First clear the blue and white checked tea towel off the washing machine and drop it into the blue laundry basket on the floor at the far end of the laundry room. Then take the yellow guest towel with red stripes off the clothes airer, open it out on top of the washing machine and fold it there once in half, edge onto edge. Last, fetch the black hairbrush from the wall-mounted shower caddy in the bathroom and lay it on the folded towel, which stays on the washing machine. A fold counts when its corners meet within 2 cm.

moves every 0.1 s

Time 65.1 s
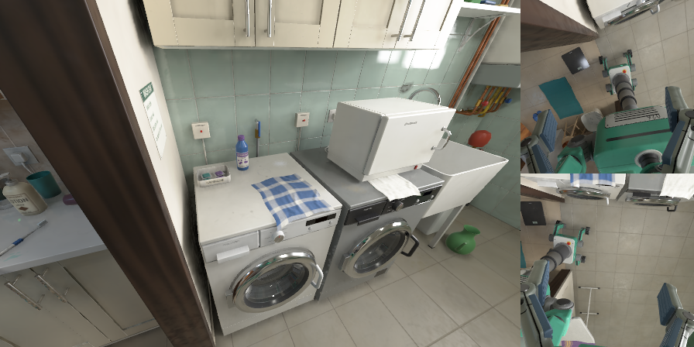C533 R587475342500600500599500517116e569461269 L465483310500600500599500517116e423461244 E490532

R499498498 L499499498
B504497501
B513488503
B524476506
L504500505 B533467509
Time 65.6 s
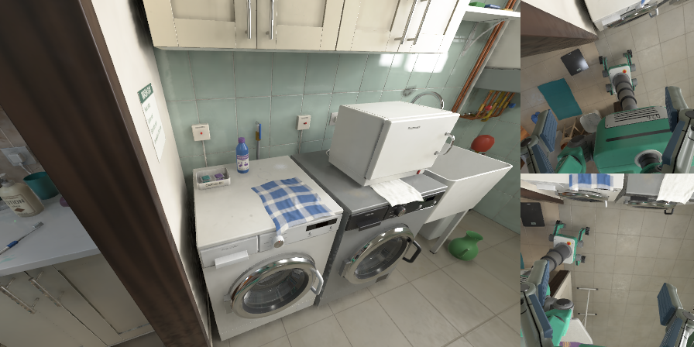C533 R587474342501600501599499517116e571461269 L465483311501600501599499517116e425461244 E490532

B537463510
B537464510
B531471508
B521481505
hold
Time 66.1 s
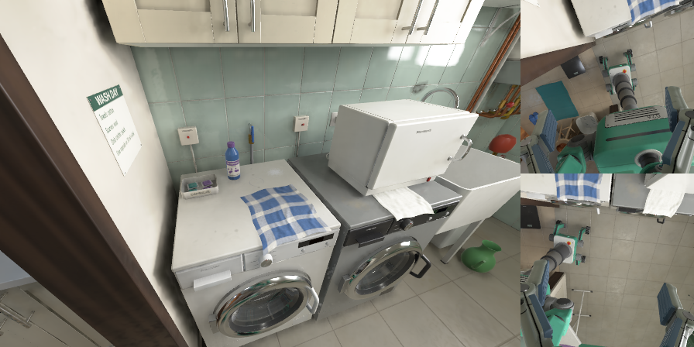C533 R587476342499600499599501517116e566461266 L465483310499600499599501517116e419461241 E490532

hold
hold
hold
hold
hold
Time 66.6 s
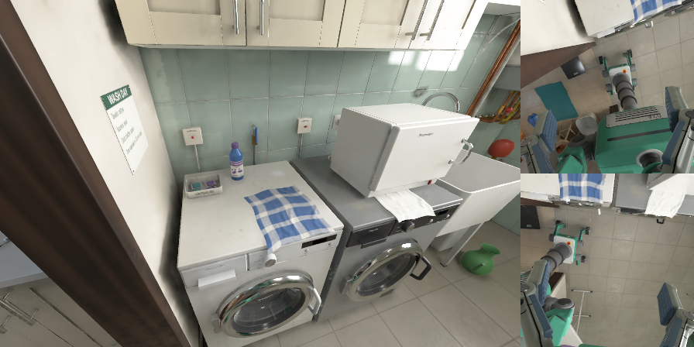C533 R586474342501600500599499517116e570461269 L464483310501600500599499517116e423461244 E490532

hold
hold
hold
hold
R495499499500500500460 B500500500
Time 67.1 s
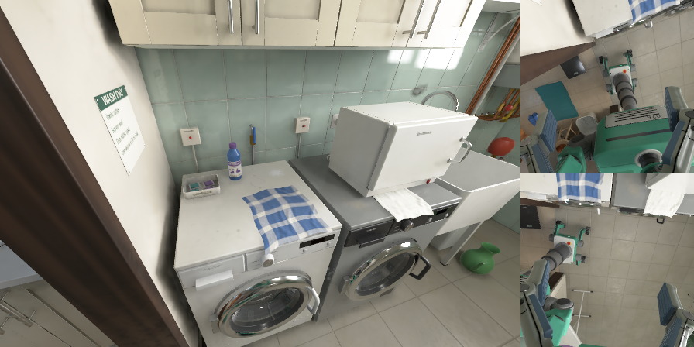C533 R587475342500600500599500517116e569461269 L465483310500600500599500517116e422461244 E490532

R491508502500500500460 L496499498
R489520506501500500460
R485533509501499500500
R480541512502499500500
R478546515502499500460
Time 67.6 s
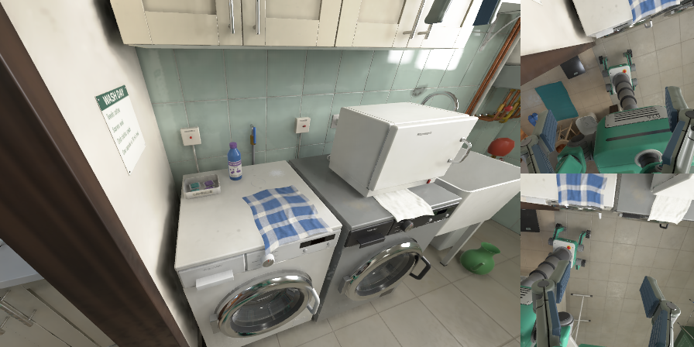C533 R580491347499600501598500518076e564460266 L465483310500600500599500517116e423461244 E490532

R477546515502499500476
R477547515
R478547515502500500500
R478546515e483508513
R478546515502499500500e483509515
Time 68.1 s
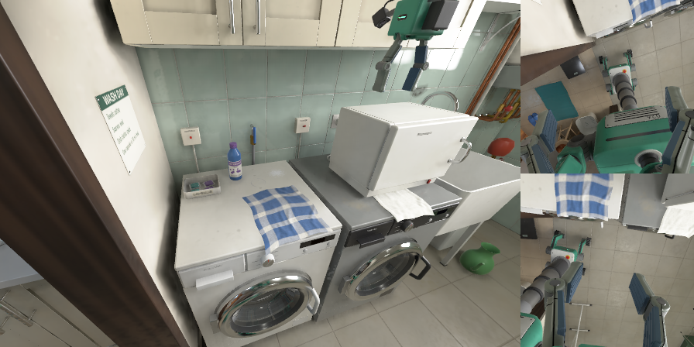C533 R569518357499600503598500518060e556463269 L465483310500600500599500517116e423461244 E490532

R477547515e485511516
R477546515502499501500e488512518
R478546515502499501500
R478547515502499500500
R478547515502499500500
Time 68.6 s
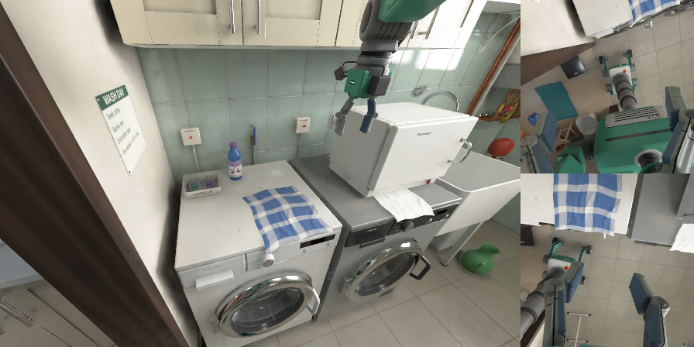C533 R557544365499600506598500520060e549469278 L465483310500600500599500517116e423461244 E490532

R477547515502499500500
R477547515502499500500
R477547515502499501500
R478547515502500501500e487526525
R478547515503500500500
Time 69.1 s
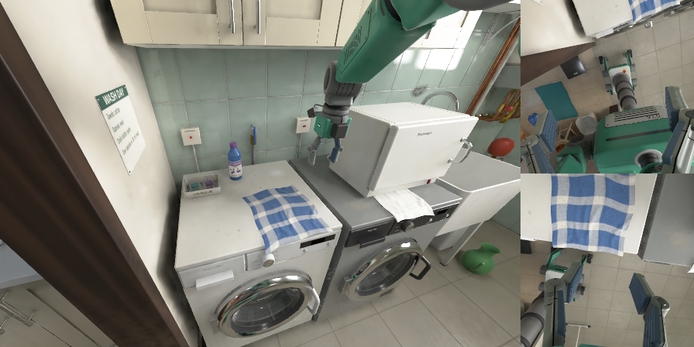C533 R547567373498600508598500521060e543480290 L465483310500600500599500517116e423461244 E490532

R478547516503499500500
R478546516e499529527
R479547516502499501500e500532527
R479547516e495536525
R478546515502499500500
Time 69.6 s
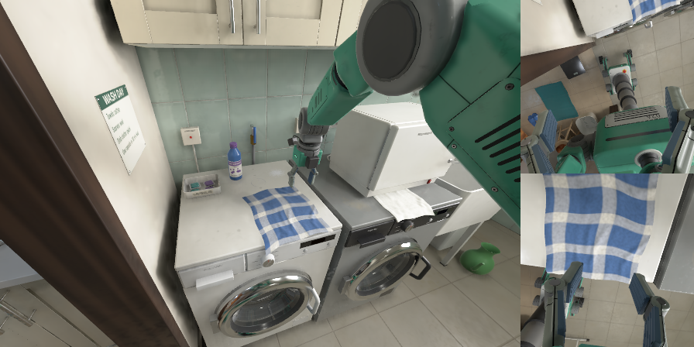C533 R534596383498599510597500523060e540495303 L465483310500600500599500517116e423461243 E490532

R478546515502499500500
R479546515502499500500
R481543515502499501500
R484533512
R489523508502500500500
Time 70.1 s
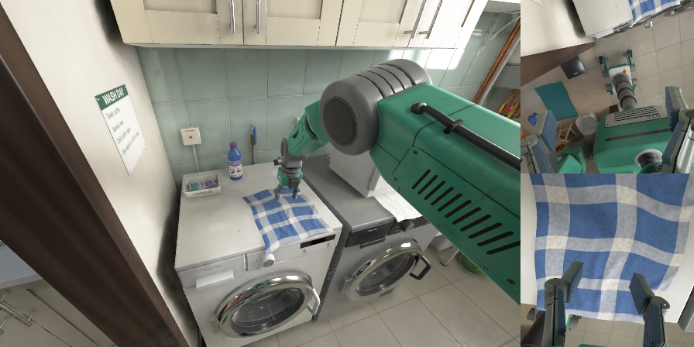C533 R524618391497599512597500524060e536516312 L465483310500600500599500517116e423461243 E490532

R494510504502500500500
hold
hold
R501498498
hold
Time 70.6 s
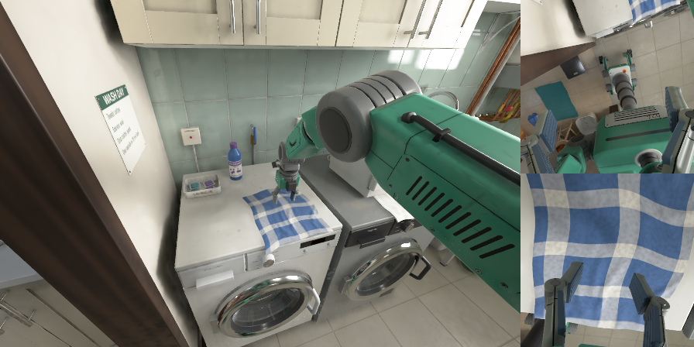C533 R523620392497599513597500524060e535520313 L465483310500600500599500517116e423461243 E490532

R501500499
R501508499
R502517499
R503523500
R504523500
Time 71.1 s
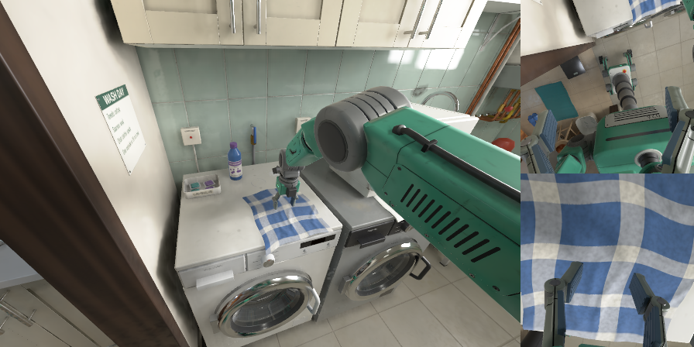C533 R524628392497599513597500524060e536524315 L465483310500600500599500517116e423461243 E490532

R503518499
R502512498
R500510498
R500509499
hold
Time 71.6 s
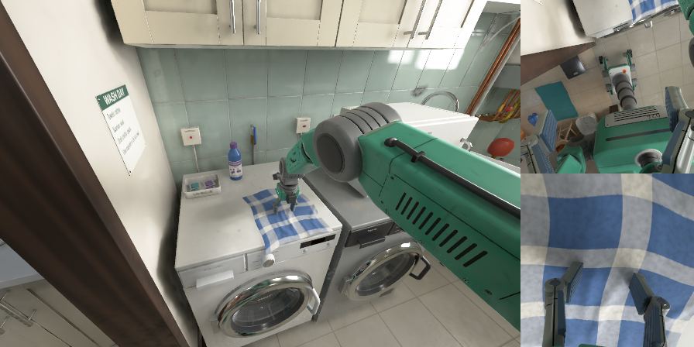C533 R525634393497599514597500524060e537530317 L465483310500600500599500517116e423461244 E490532

hold
hold
hold
R501505498
R501505498500500500490
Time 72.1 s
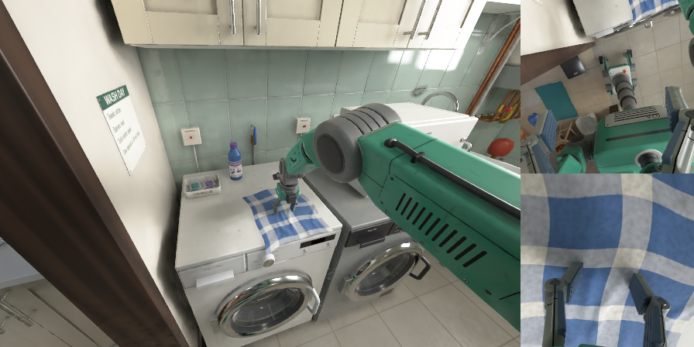C533 R525634393497599514597500524060e537530317 L465483310500600500599500517116e424461244 E490532

R501504498500500500490
R501504498500500500490
hold
R500504498500500500490
R501505498500500500494
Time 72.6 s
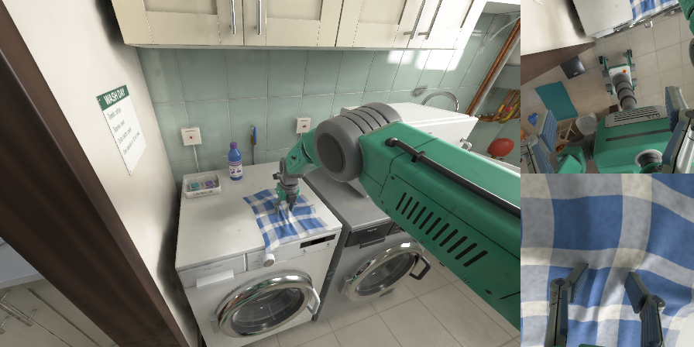C533 R525634393496599514597500524045e537530317 L465483310500600500599500517116e424461244 E490532

hold
hold
R501505497499500500490
R501505497499500500490
R501505498500500500494
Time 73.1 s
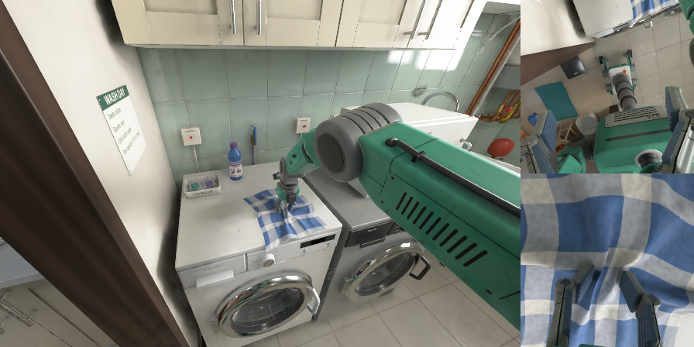C533 R525634393496599514597500524035e537530317 L465483310500600500599500517116e424461244 E490532

hold
hold
hold
hold
hold
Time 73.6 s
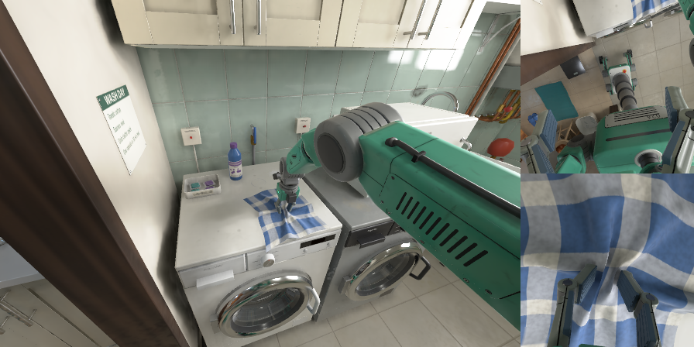C533 R525634393496599514597500524030e537530317 L465483310500600500599500517116e424461244 E490532

R501505497499500500490
R501505497499500500490
R501505497500500500494
hold
hold
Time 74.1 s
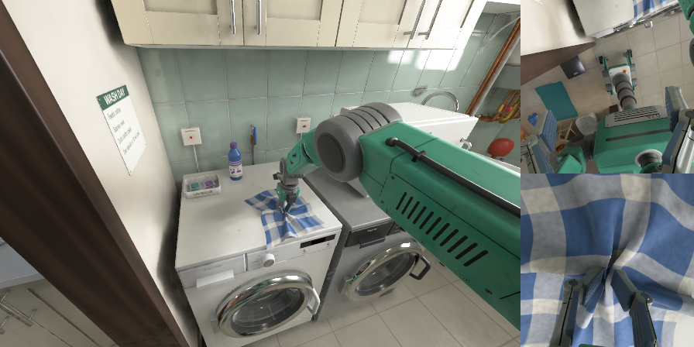C533 R525634393496599514597500524014e537530317 L465483310500600500599500517116e424461244 E490532

hold
R500504497499500500493
R500504498499500500493
hold
hold
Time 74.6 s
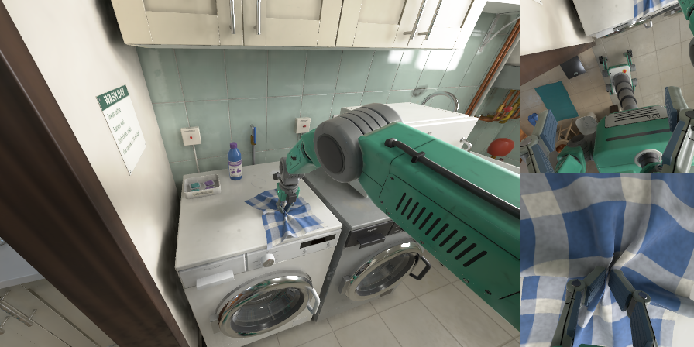C533 R525634393497599514597500524006e537530317 L465483310500600500599500517116e424461244 E490532

hold
hold
hold
hold
hold
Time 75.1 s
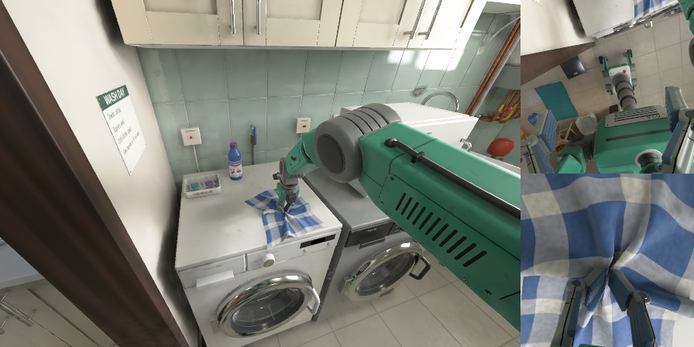C533 R525634393497599514597500524006e537530317 L465483310500600500599500517116e424461244 E490532

hold
hold
hold
hold
hold
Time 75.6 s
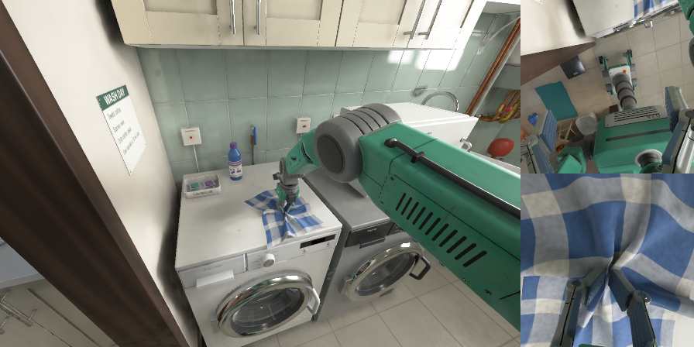C533 R525634393497599514597500524006e537530317 L465483310500600500599500517116e424461244 E490532

hold
hold
hold
hold
hold
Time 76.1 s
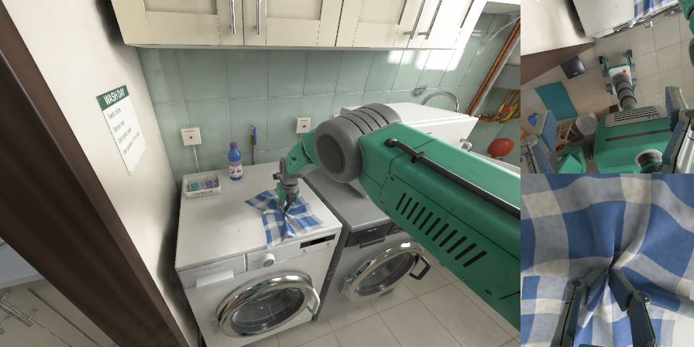C533 R525634393497599514597500524006e537530317 L465483310500600500599500517116e424461244 E490532

hold
hold
hold
hold
hold
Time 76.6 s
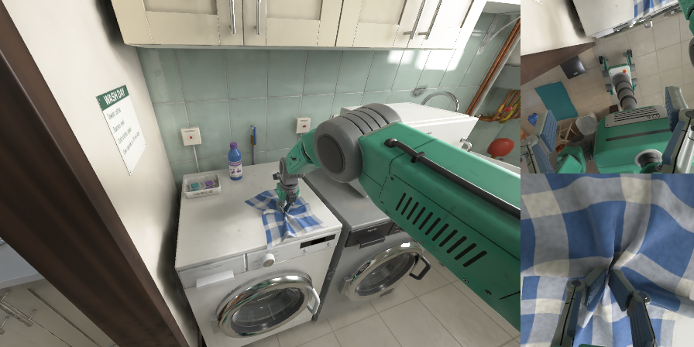C533 R525634393497599514597500524006e537530317 L465483310500600500599500517116e424461244 E490532

hold
hold
hold
hold
hold
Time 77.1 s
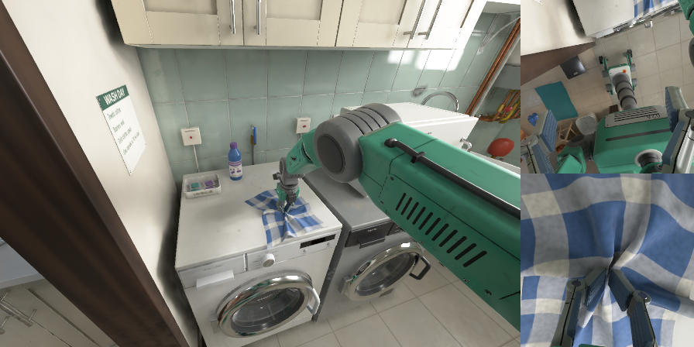C533 R525634393497599514597500524006e537530317 L465483310500600500599500517116e424461244 E490532

hold
hold
hold
hold
hold
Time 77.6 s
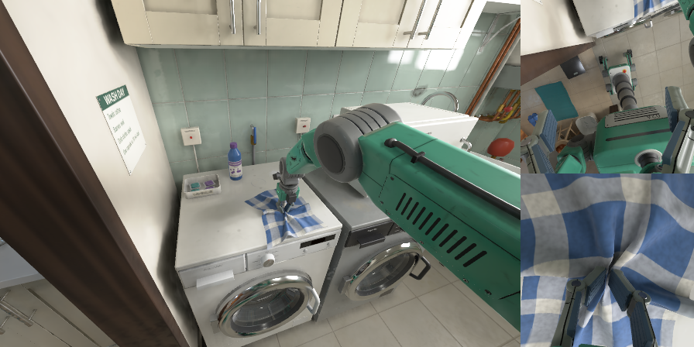C533 R525634393497599514597500524006e537530317 L465483310500600500599500517116e424461244 E490532

hold
hold
hold
hold
hold
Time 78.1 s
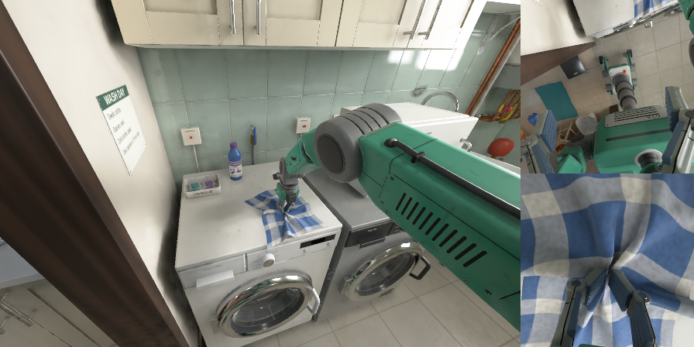C533 R525634393497599514597500524006e537530317 L465483310500600500599500517116e423461244 E490532

hold
hold
hold
hold
hold
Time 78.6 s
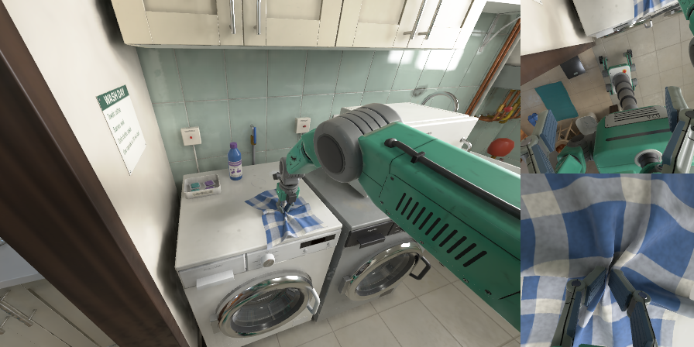C533 R525634393497599514597500524006e537530317 L465483310500600500599500517116e423461244 E490532

hold
hold
hold
hold
hold
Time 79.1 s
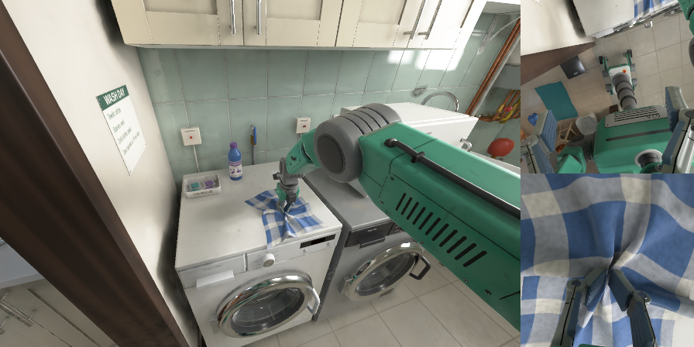C533 R525634393497599514597500524006e537530317 L465483310500600500599500517116e423461244 E490532

hold
hold
hold
hold
hold
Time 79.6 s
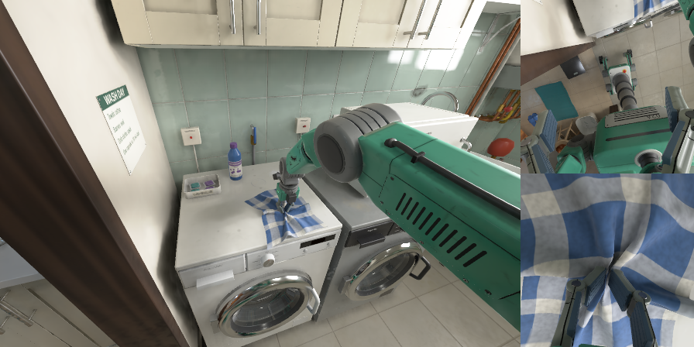C533 R525634393497599514597500524006e537530317 L465483310500600500599500517116e423461244 E490532

hold
R501494495
R502481492
R502464490
R502453487500500500495
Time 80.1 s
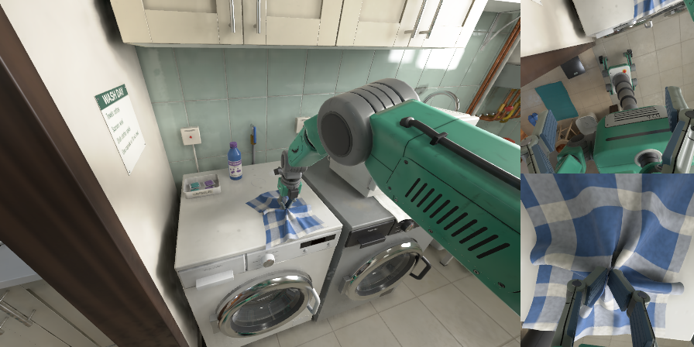C533 R525627390496599514597500524005e537522314 L465483310500600500599500517116e423461243 E490532

R502448485
R502448485500500500500
R503451484
R505454481e506464482
R508459477
